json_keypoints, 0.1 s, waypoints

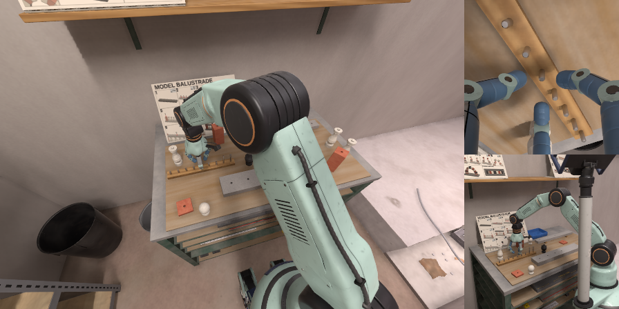R 510 223 73, 1 0 -100, -52 86 0, 35, tips 0 -26 147, 22 13 146, -22 13 146. Base. Head -14 50. Camera 47 191 646, 62 -16 -77, -24 -97 0
{"arm": {"points": [509.8, 223.1, 192.9, 524.7, 199.6, 73.0, 496.2, 246.9, 72.9], "thumb": [0.0, -26.0, 146.8], "index": [22.0, 12.9, 146.4], "middle": [-22.0, 12.7, 146.4]}, "base": [0.0, 0.0, 0.000], "head": [-0.244, 0.872]}

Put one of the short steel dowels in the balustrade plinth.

{"arm": {"points": [510.4, 223.2, 174.1, 524.1, 199.7, 54.1, 496.5, 246.8, 54.1], "thumb": [0.0, -25.2, 146.7], "index": [22.1, 13.1, 146.3], "middle": [-22.0, 12.9, 146.4]}, "base": [-0.5, 0.1, 0.000], "head": [-0.244, 0.873]}
